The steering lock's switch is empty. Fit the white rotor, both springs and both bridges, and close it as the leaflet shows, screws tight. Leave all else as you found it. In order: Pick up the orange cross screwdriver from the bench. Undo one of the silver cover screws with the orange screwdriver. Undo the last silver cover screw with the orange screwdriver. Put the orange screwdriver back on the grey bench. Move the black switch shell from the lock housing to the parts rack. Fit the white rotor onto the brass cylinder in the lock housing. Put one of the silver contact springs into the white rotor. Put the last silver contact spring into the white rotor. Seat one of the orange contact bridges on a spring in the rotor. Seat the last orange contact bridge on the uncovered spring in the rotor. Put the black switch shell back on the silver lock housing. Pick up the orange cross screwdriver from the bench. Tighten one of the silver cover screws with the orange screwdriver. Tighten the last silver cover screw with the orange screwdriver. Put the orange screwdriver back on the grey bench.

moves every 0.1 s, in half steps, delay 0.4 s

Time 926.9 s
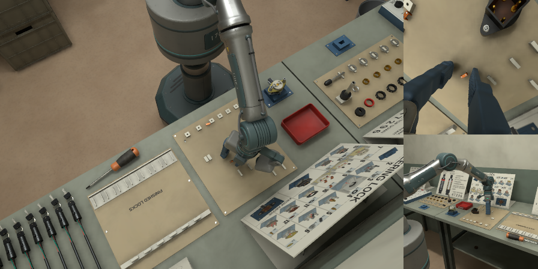C563 R519740345487599508584516449036e507629420

R486496511
R488494510
R495484507
R499476504
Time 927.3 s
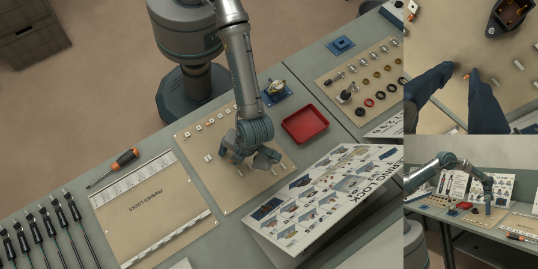C563 R517740346487599508584516448036e506627421

R500470502
R499470504
R499480504
hold
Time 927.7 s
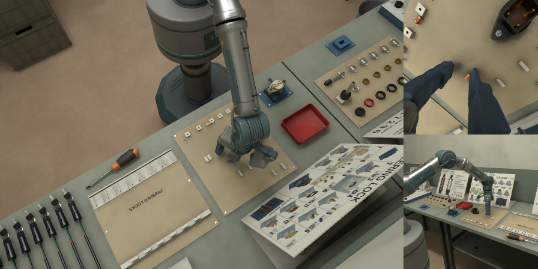C563 R515738348487599508584516448036e505625421

R500498502
hold
R499496504498502500500
R494492511498512500500
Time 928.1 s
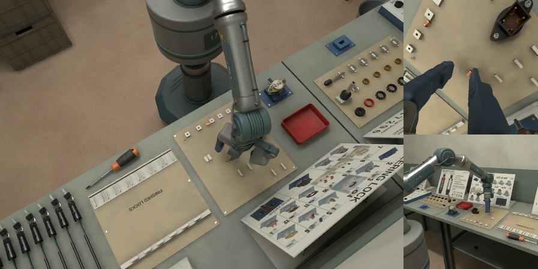C563 R515734348487599508584516448036e505622423

R488488522498528498500
R479490537496550497500
R472492550495568495500
R466494559497582495500
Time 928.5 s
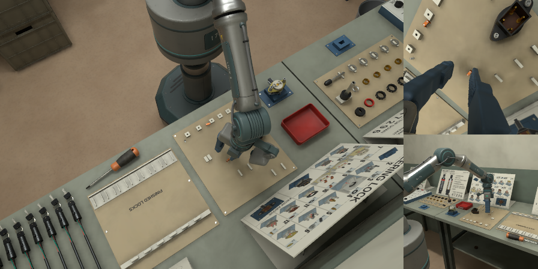C563 R515734348487599508583515447036e505622423

R464494562499588496500
R464494562499590496500
R466494563500592498500
R464494562502592498500
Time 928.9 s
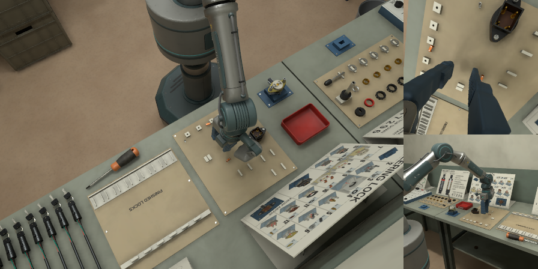C563 R510733356493599510555512417036e501615426

R464494560502590498500
R466494559504586499500
R469494553506578499500
R476496542506566501500
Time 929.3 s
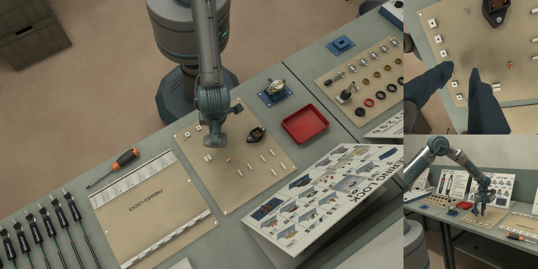C563 R502732369503599511490511401036e493606432

R481500533504550501500
R488508520502528500500
R494516511502510500500
hold
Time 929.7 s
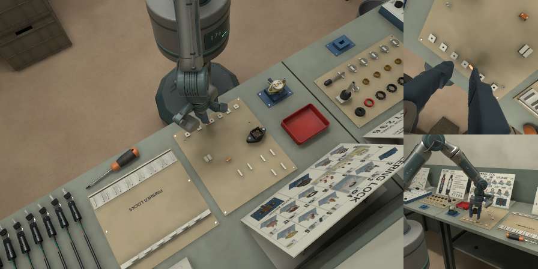C563 R494731380511599510435515426036e486598438

R502502502
hold
hold
hold
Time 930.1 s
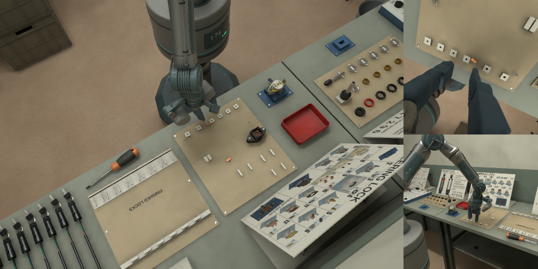C563 R492734384512599510422516440036e484597439

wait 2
R505506507
R510516512
R508520512
R503518507
hold
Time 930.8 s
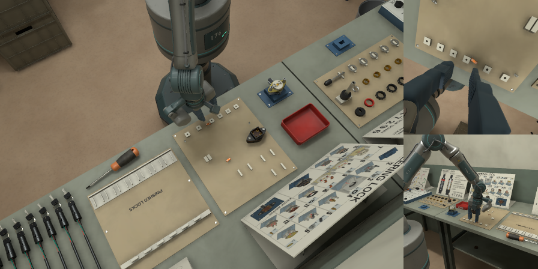C563 R492734384512599510422516439036e484598439

hold
hold
R500498502
hold
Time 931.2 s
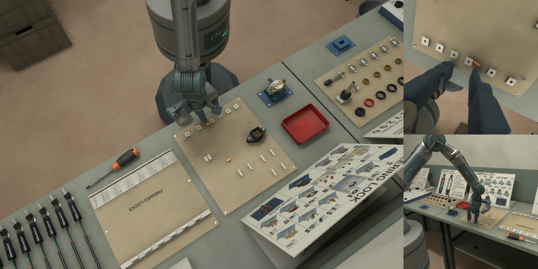C563 R494738385512599510422515439036e485599437

hold
R502498502
R502502502
R500504502
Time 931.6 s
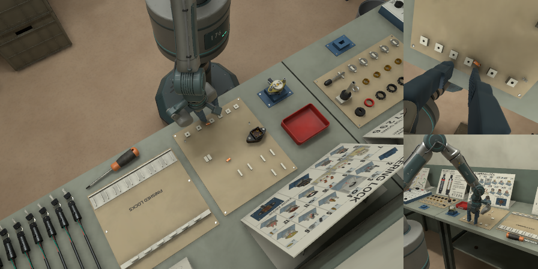C563 R494739385512599510422516439036e485600437

R500504502
R500504502
R500506502
R500498502
hold
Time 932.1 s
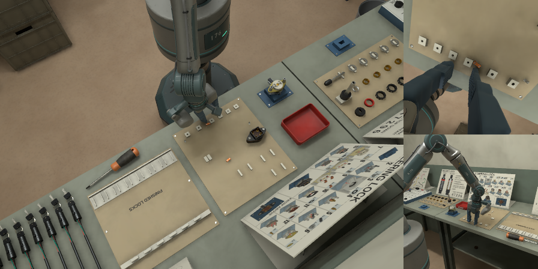C563 R494740385512599510422516439036e485600436

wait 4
R504496499
R507494493
R510494490
R510496490
R510498490
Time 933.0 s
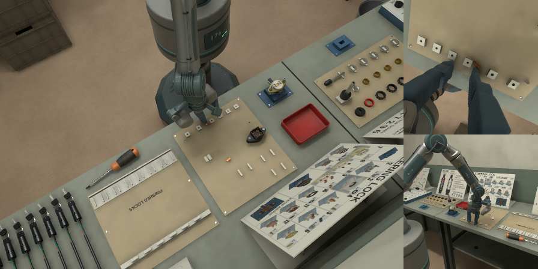C563 R494740385512599510422516439036e485601436

R510498488
R510498488
R510498488
R510496488
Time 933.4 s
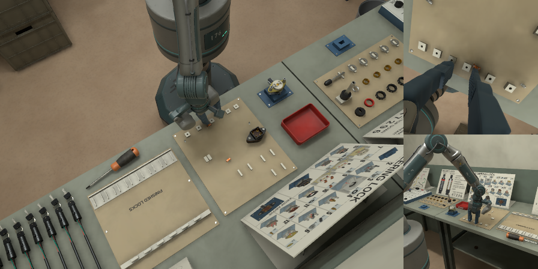C563 R496740383512599510422515439036e486601435

R510496490
R510498490
R508496489
R503486493
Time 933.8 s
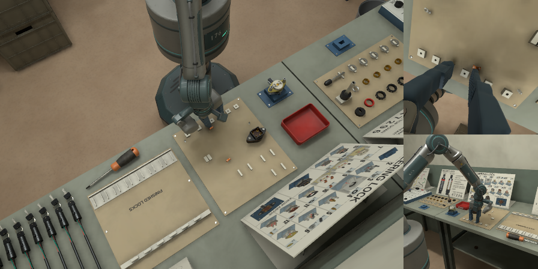C563 R498740380512599510422516439036e487603434

R496476497
R493470497
R493472495
R496482497
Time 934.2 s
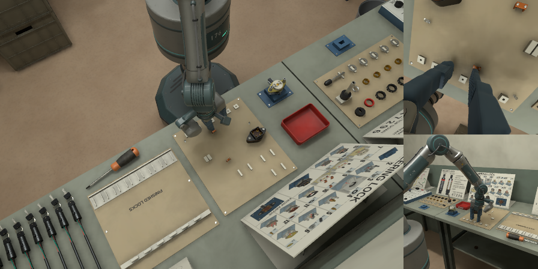C563 R500740377512599510422516439036e489604433

hold
R500498502
hold
R500496502500498500500
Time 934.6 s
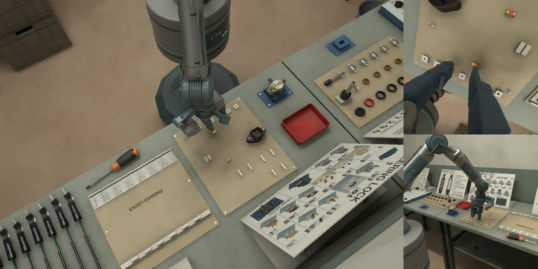C563 R499735375512599510422516439036e488602435

R497492504502486502500
R493490503503470505500
R488492500506446509500
R482494499510426512500
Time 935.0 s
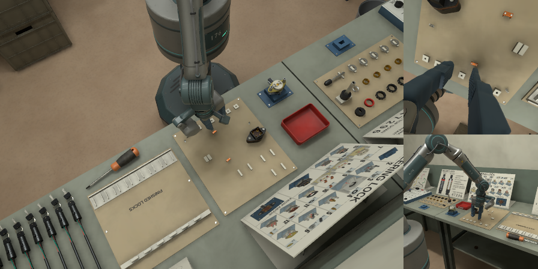C563 R499734375512599510422516439036e488602435

R480494498514412513500
R478494498518406514500
R478494496522406514500
R478494496524406513500
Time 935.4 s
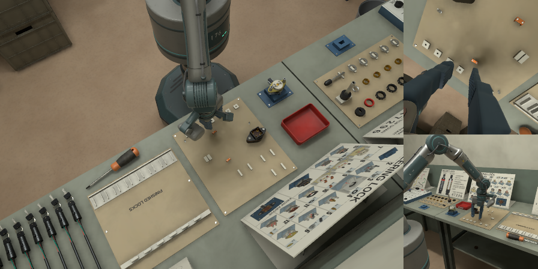C563 R497733375503599516443515419036e489603434

R478494496528408512500
R478492496530408512500
R479492494532408512500
R479492494536410513500
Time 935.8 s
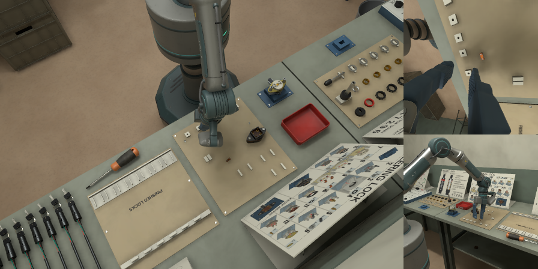C563 R492733374480595524507525403036e495608430

R479494494540412514500
R479492494542414514500
R481492492544414516500
R481492492545416519500
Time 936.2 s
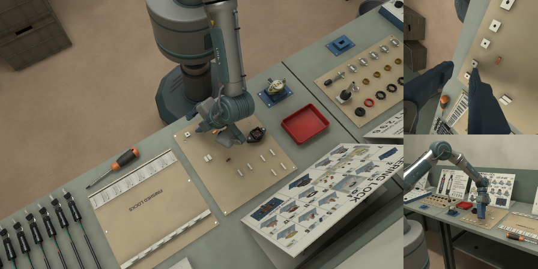C563 R488732372456587522562548437036e501612428

R481492492549418520500
R479490492551420522500
R481490490552420524500
R483492491552420526500
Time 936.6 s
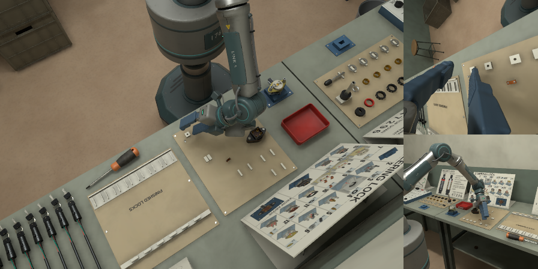C563 R483731370435575512576565504036e507615428

R483492491553424531500
R484492489554426535500
R486492489554428537500
R485492491554430539500
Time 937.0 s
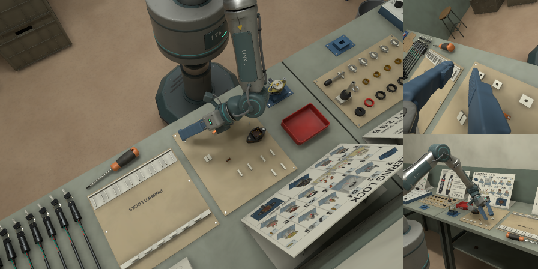C563 R479729367421561494542561567036e511616428

R485492491549432540500
R487494491545438539500
R491496492538448536500
R495500495531458530500
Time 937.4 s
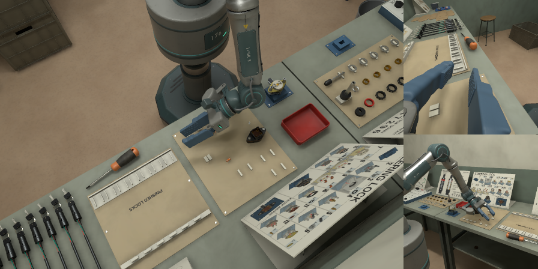C563 R475728365417547470482529594036e513616429

R496508499517476518500
R498514502505490505500
R500510502
R500502502500500500500
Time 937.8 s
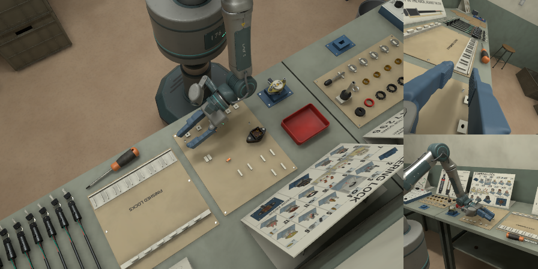C563 R472728362423538448441488580036e512615429

hold
hold
R500498502500500500484
hold
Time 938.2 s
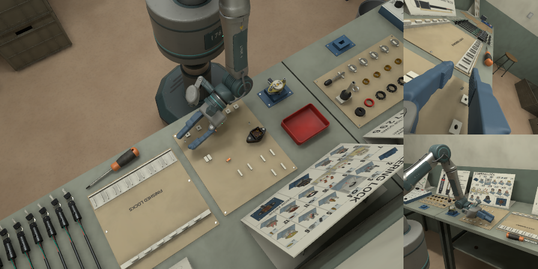C563 R472730362426537444435481574036e511617428

R499496504
R499496504
hold
hold
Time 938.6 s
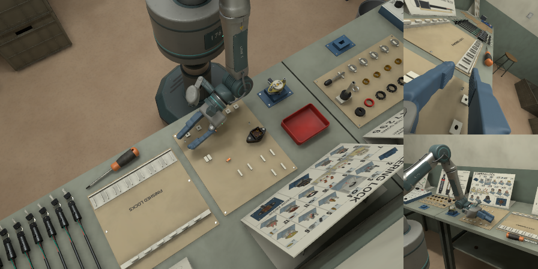C563 R472730362425537444435481574026e511617428

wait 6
R498510502500502500490
R496522501
R498524502
R499518504
R499508504
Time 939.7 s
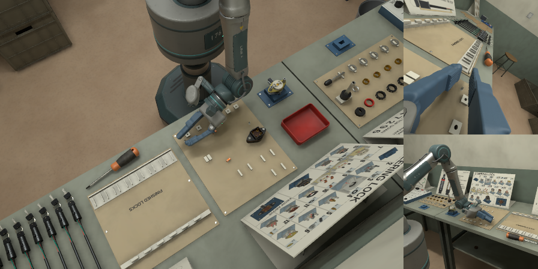C563 R472730362425537444435481574020e511617428

R500500502
hold
hold
hold
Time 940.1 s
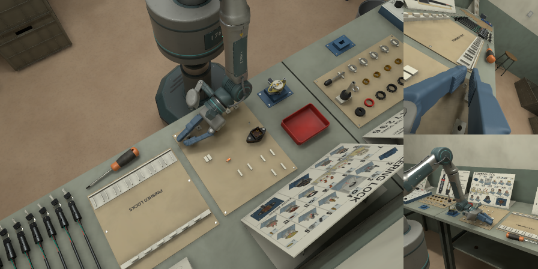C563 R472735362425537445436481575010e511621425

hold
R500500502
R500504502
R500508502
R500510502
R499506504
R499496504
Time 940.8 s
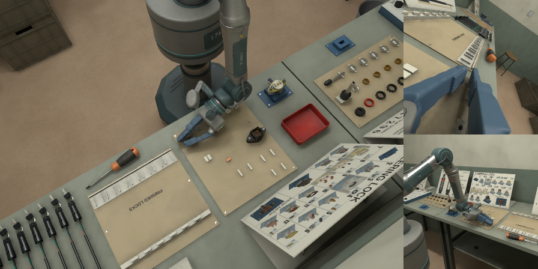C563 R471736362425537445436481575010e511622425

hold
hold
hold
hold
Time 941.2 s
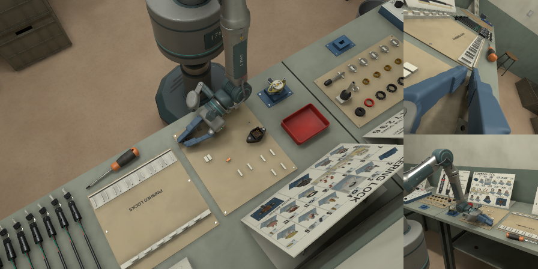C563 R471737361425536445436482575009e512623424

hold
R502496502
R502496500
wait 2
R500496502
hold
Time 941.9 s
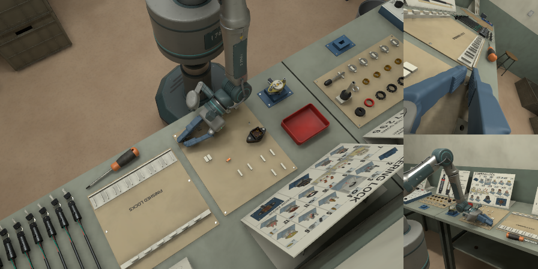C563 R472737362425537445436481574010e512623424

R500496502498500500496
hold
hold
hold
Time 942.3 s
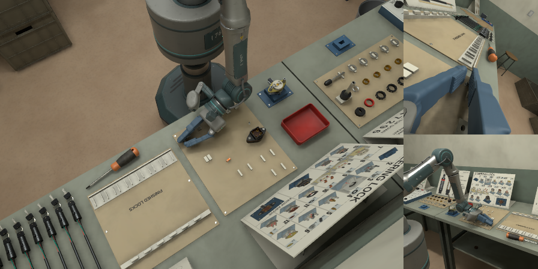C563 R472737361425537445436481574010e512623424

hold
hold
hold
hold
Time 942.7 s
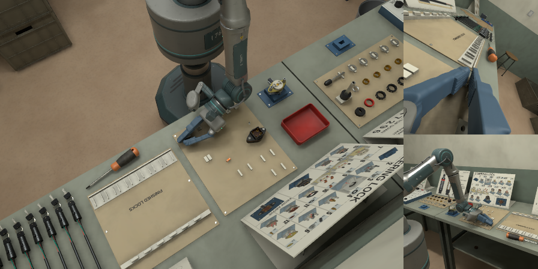C563 R472737361425537445436481575004e512623424

R503478505
R513458509498502502500
R540448524493508505500
R568450539491514506500
R590458552488518508500
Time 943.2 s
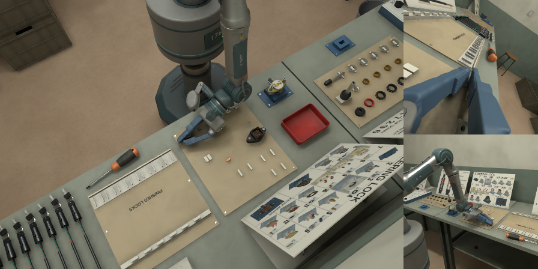C563 R472737361425537445436481575004e512623424

R597468557489520506500
R603478560491520504500
R602480562493522503500
R604484563498522502500
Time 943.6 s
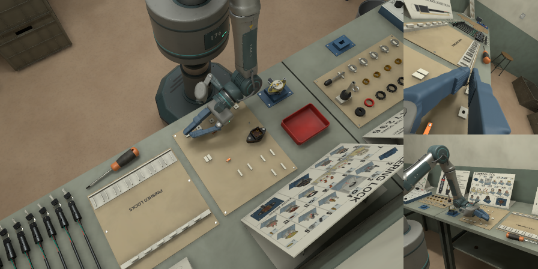C563 R480728366421533447440483578004e518618430

R604486563500522500500
R604486563500522500500
R604486563500520498500
R604486563507520497500
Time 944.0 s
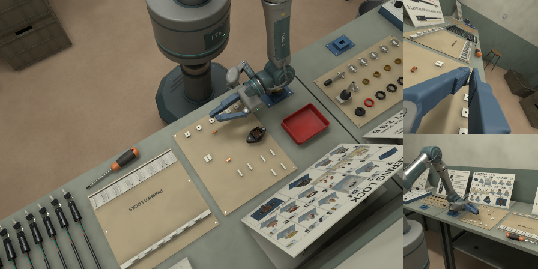C563 R501723379414527458453487587004e535619438

R602486562511520494500
R599488560513518494500
R591490556513516494500
R578492548511514494500
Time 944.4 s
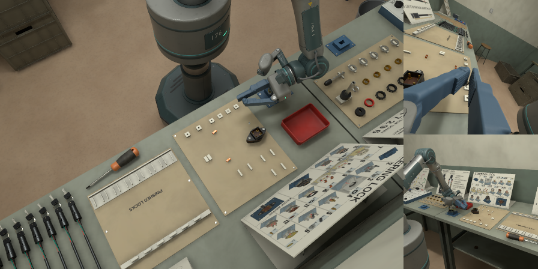C563 R524720392408528471466487593004e548622447

R560498538509512496500
R534510523
R511518508502502498500
R500514502
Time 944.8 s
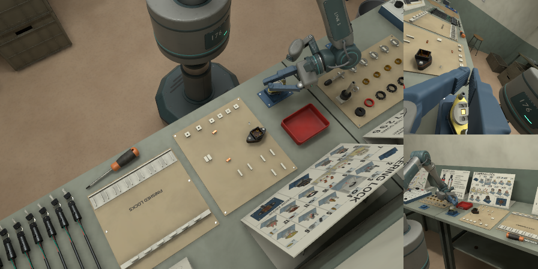C563 R546718405407533485477479595004e556625454

hold
hold
hold
hold
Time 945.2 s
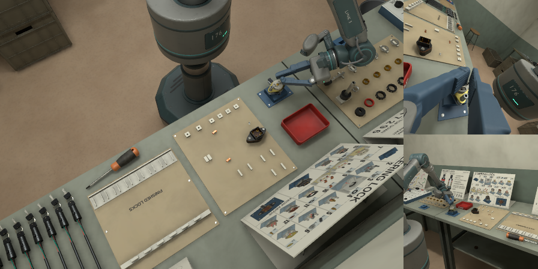C563 R555720410407536491482475595004e560630455

R498498500
R496498497
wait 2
R498498502
hold
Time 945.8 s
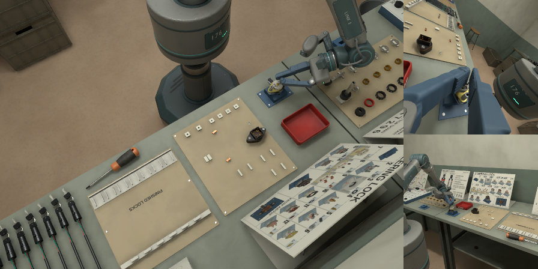C563 R555720410407536492482475595004e560630455

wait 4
R497504504
R497510506
R497510506
R497506504
R498502502
